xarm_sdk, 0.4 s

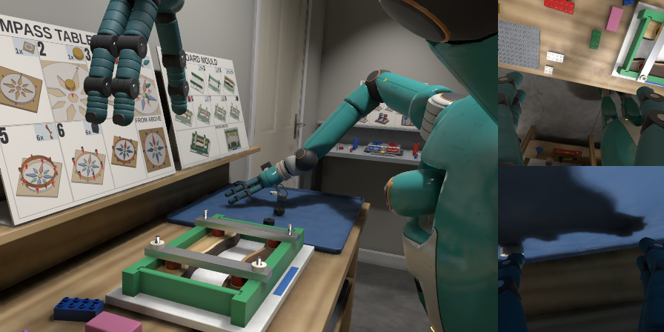R 560 -500 890, 83 -8 -56, 16 98 10, 126, tips 0 -76 145, 12 74 147, -12 75 147. L 470 337 1199, 0 0 -100, 0 -100 0, 126, tips 0 75 145, 12 -74 147, -12 -74 147. Base. Camera 298 702 1218, 19 -96 -19, -98 -20 5
right.set_servo_cartesian([559.9, -500.5, 890.3, 169.7, 55.7, 162.0])
right.set_gripper_position(850)
right.move_thumb(0.0, -75.7, 145.2)
right.move_index(11.5, 73.6, 146.8)
right.move_middle(-11.5, 74.6, 146.6)
left.set_servo_cartesian([470.0, 336.9, 1199.1, 179.9, 0.0, 0.2])
left.set_gripper_position(850)
left.move_thumb(0.0, 75.1, 145.4)
left.move_index(11.5, -74.1, 146.5)
left.move_middle(-11.5, -74.1, 146.5)
base.move(0.0, 0.0, 0.0)

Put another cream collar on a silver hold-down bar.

right.set_servo_cartesian([538.0, -492.5, 889.3, 168.9, 55.4, 161.2])
right.set_gripper_position(849)
right.move_thumb(0.0, -74.7, 145.5)
right.move_index(11.5, 73.8, 146.9)
right.move_middle(-11.5, 74.5, 146.7)
left.set_servo_cartesian([469.9, 336.5, 1199.2, 180.0, 0.0, 0.2])
base.move(-0.1, -0.2, 0.0)
